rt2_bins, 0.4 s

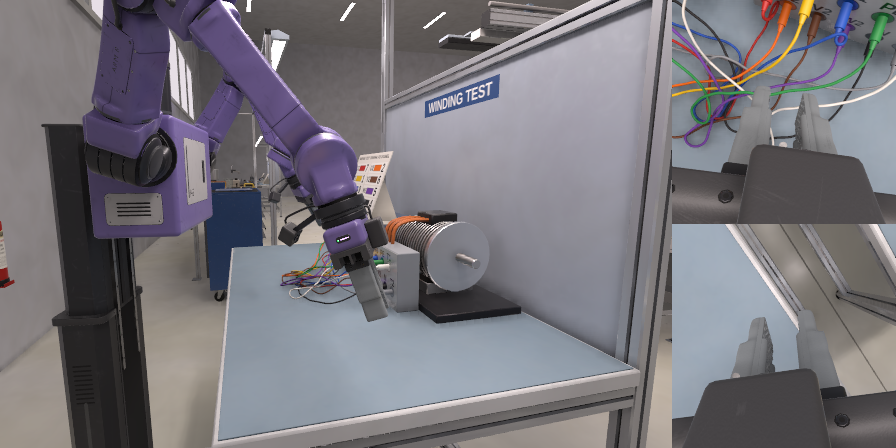R 468 -473 166, 33 -10 -94, -30 -96 0, 22. L 443 77 210, 48 13 -87, 27 -96 0, 22. Base. Camera 357 -955 351, 12 98 -14, 99 -12 -1

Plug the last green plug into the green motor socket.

1 128 128 128 128 128 128 195 128 128 128 128 128 128 195 128 128 128
